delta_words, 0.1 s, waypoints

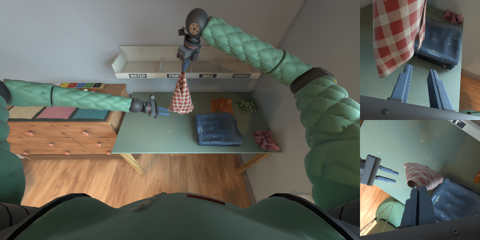R 23 338 606, -20 96 19, 69 0 72, 1. L -89 617 540, 85 50 18, 20 0 -98, 26. Base. Head 0 52. Camera 1621, 0 79 61, 100 0 0

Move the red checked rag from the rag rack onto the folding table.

R right 1 near 1 close 1 L right 7 near 4 ccw 2 B500500500
